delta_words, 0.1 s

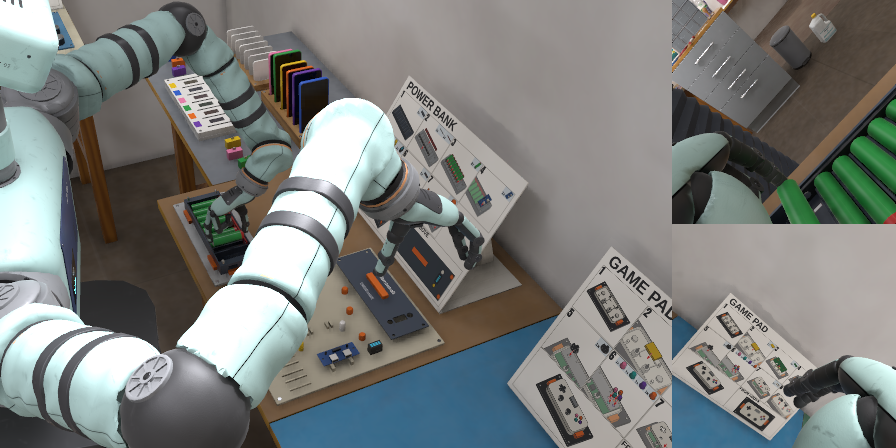R 110 575 641, 0 100 0, 97 0 24, 81, tips 13 -10 103, 18 89 104, 3 89 105. L -195 1014 1205, 0 100 -1, 89 0 45, 41, tips 13 -3 105, 13 -75 106, 6 -37 53. Base. Camera 1064, 1 63 77, 100 -2 0

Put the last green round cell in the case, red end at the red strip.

R right 1 up 1 L down 1 away 3 tipaway 1 cw 1 close 15t500487500i500513500m500500500 B500500500
